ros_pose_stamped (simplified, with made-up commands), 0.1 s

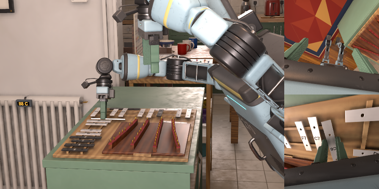R 562 -516 30, 8 28 -96, -20 -94 -29, 19. L 471 146 366, 0 0 -100, 0 -100 0, 110. Base. Camera 679 1368 600, -14 -96 -25, -99 16 -3
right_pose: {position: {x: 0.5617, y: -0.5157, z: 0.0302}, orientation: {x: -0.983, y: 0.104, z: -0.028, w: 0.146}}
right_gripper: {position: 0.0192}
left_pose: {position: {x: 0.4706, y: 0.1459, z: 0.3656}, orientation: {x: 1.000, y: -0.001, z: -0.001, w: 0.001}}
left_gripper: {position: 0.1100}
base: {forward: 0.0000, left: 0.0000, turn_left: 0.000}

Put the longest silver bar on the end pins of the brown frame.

right_pose: {position: {x: 0.5617, y: -0.5157, z: 0.0422}, orientation: {x: -0.983, y: 0.104, z: -0.028, w: 0.146}}
right_gripper: {position: 0.0000}
base: {forward: -0.0001, left: -0.0002, turn_left: 0.000}
